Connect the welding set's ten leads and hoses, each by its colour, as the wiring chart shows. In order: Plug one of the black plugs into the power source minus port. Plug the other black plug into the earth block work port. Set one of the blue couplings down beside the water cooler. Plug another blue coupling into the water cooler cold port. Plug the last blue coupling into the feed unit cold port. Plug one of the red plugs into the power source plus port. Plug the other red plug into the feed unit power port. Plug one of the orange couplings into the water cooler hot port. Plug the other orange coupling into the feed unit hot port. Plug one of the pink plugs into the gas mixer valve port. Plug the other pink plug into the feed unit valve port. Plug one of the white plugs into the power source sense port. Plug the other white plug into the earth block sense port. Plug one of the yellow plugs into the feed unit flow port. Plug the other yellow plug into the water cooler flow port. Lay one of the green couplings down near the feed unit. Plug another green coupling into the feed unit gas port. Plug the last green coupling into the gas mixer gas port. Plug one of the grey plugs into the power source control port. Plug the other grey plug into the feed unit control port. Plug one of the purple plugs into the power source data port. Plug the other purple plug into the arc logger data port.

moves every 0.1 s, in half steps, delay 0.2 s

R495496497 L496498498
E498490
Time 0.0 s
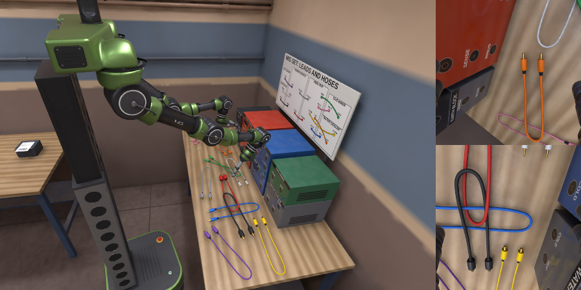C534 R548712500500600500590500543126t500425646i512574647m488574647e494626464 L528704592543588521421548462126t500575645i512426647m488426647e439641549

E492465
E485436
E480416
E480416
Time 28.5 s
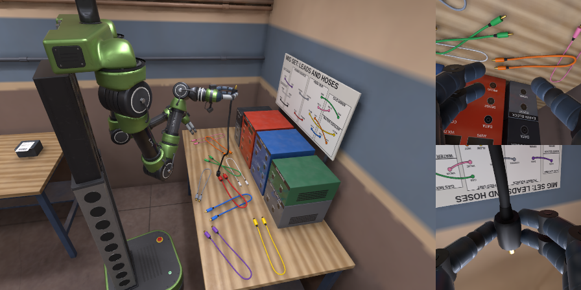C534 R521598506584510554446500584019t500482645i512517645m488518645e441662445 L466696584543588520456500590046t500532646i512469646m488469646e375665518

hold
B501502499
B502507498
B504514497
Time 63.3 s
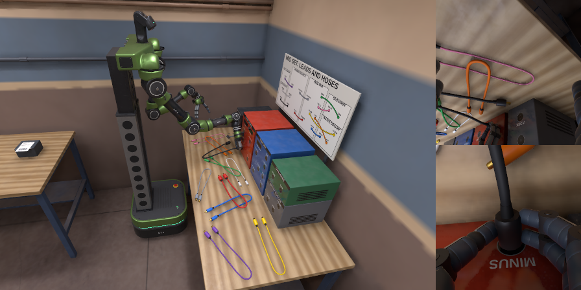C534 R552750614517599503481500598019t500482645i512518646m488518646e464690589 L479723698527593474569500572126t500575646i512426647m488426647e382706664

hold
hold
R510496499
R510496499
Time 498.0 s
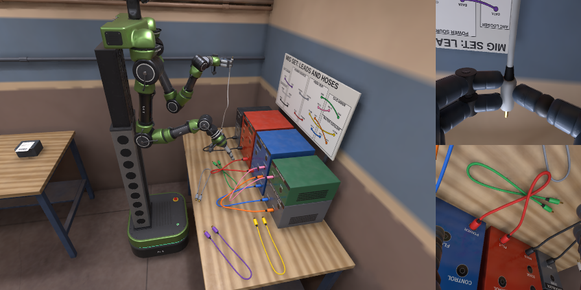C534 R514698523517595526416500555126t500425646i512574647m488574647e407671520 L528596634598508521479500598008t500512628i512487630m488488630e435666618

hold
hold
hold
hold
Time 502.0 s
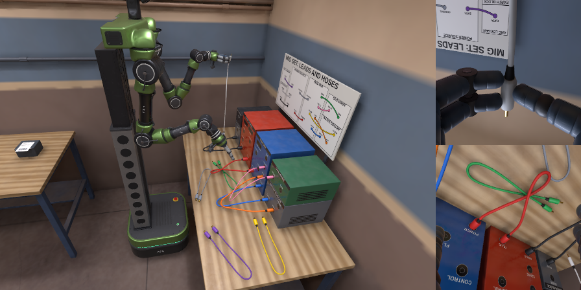C534 R514698523517595526416500555126t500425646i512574647m488574647e407671520 L526601668598511486514500599008t500513629i512488631m488488630e428668640

L458584540500510506500
L459594520502506508500i500504497m500502500
L458598508502502510500
L456598498503500514500
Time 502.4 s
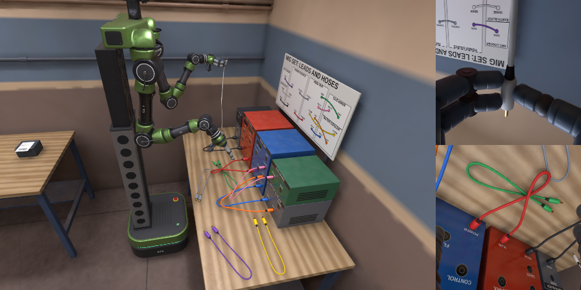C534 R514698523517595526416500555126t500425646i512574647m488574647e407671520 L520613676596514478522500597008t500513629i512488631m488488630e416671639

L454596492505498516500
L451596486505498520500
L451596484505496522500
L455596480505494526500
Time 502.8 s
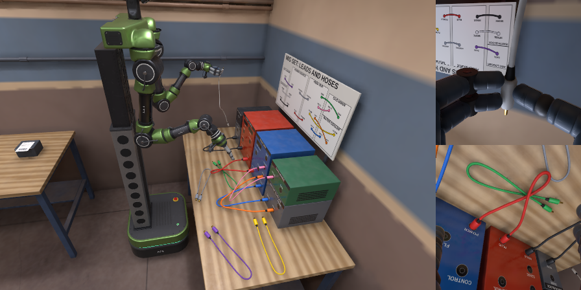C534 R514698523517595526416500555126t500425646i512574647m488574647e407671520 L513629675595523478522500598008t500513629i512488630m488488630e404673630

L459596476505494528500
L461596472505492532500
L465598470506490534500
L466598468506486536500
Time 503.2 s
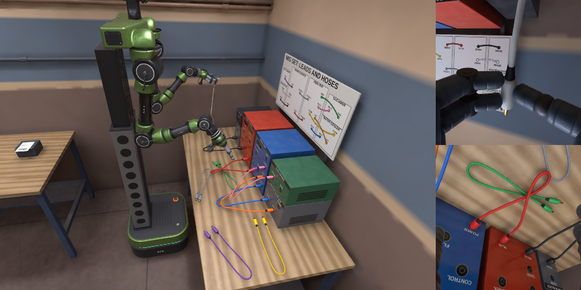C534 R514698523517595526416500555126t500425646i512574647m488574647e407671520 L506645672591537482519500598008t500513629i512488630m488488630e393672622

L470596463506486536500
L474594459506486536500
L480592453504486534500
L487592447504486534500
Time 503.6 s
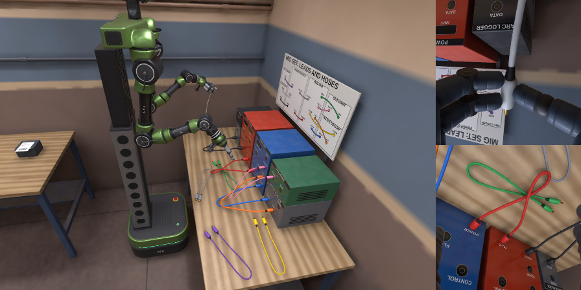C534 R514698523517595526416500555126t500425646i512574647m488574647e407671520 L501662667583554490511500599008t500513629i512488630m488488630e385671619

L493592442503486532500
L499590438503486532500
L505586436501486530500
L511584431499488530500t500497499i500502500m500502499
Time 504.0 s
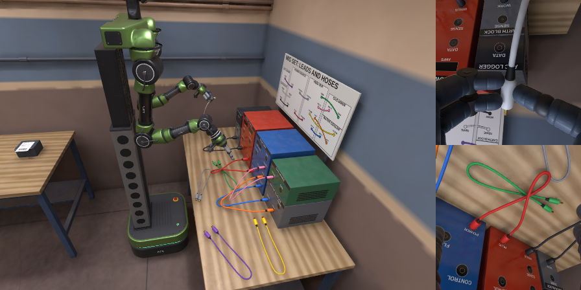C534 R514698523517595526416500555126t500425646i512574647m488574647e407671520 L500677658573569498503500600006t500512628i512489629m488489630e381670623

L515582431499488528500i500501501m500502499
L498496502500500498500t500499502i500500503m500503501
Lt500498502i500503502m500504501
Lt500497502i500504501m500504501
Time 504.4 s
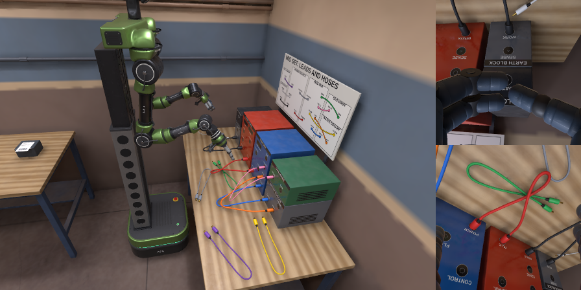C534 R514698523517595526416500555126t500425646i512574647m488574647e407671520 L502688649563577502498500600001t500509628i512491629m488491630e385671627

Lt500498501i500502500m500502500
Lt500498499i500502499m500502499
Lt500496497i500503498m500504498
hold
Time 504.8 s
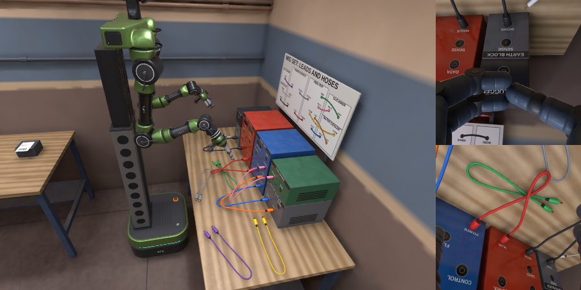C534 R514698523517595526416500555126t500425646i512574647m488574647e407671520 L500684653567574500500500600000t500506630i512494631m488494631e382671626

hold
hold
hold
hold
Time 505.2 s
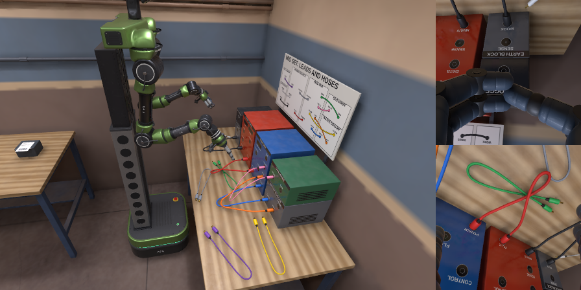C534 R514698523517595526416500555126t500425646i512574647m488574647e407671520 L501684653567574500500500600000t500505628i512495629m488496630e382671626

hold
hold
hold
hold
